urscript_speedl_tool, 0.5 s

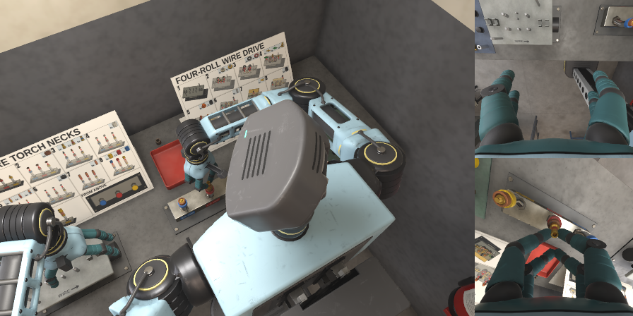R -121 917 462, 0 100 0, -54 0 -84, 5, tips 19 -9 130, 19 12 130, -19 7 130, -19 -4 130. L -346 746 187, 0 100 0, 87 0 49, 112, tips 19 66 131, 19 -66 131, -19 -66 131, -19 66 131. Base. Camera 1079, -2 86 50, 100 2 0

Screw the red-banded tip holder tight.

speedl(in_tool([0.000, -0.002, 0.000, 0.00, 0.00, 0.08]), a=5) # right
rq_move(255) # right
set_thumb([-0.001, -0.013, 0.005]) # right
set_index([0.002, 0.025, 0.012]) # right
set_middle([0.000, 0.024, 0.013]) # right
set_ring([0.000, -0.025, 0.014]) # right
speedl(in_tool([0.000, 0.000, 0.000, 0.00, 0.00, 0.00]), a=5) # left
rq_move(0) # left
set_thumb([0.000, 0.000, 0.000]) # left
set_index([0.000, 0.000, 0.000]) # left
set_middle([0.000, 0.000, 0.000]) # left
set_ring([0.000, 0.000, 0.000]) # left
set_base([0.000, 0.000, 0.000])
